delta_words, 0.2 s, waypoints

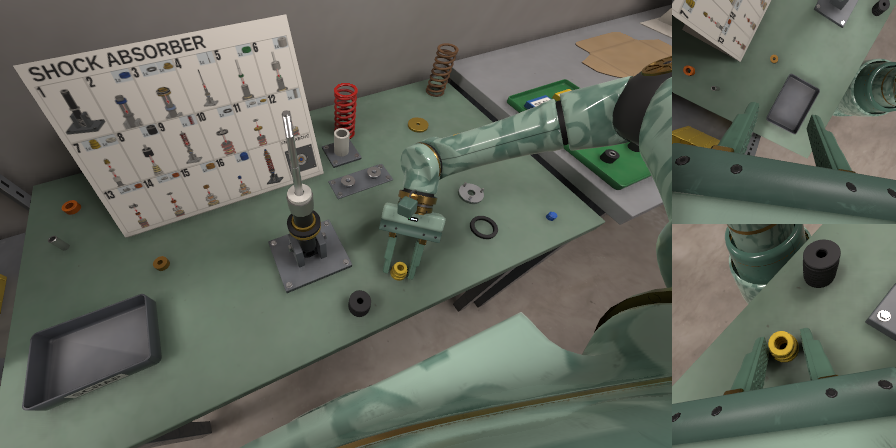R 124 527 238, -19 71 -68, -96 1 27, 37. L -440 180 131, 27 94 23, 64 1 -77, 56. Camera 544, 0 84 55, 100 0 0

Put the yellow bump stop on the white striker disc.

R right 0 close 2 L right 0
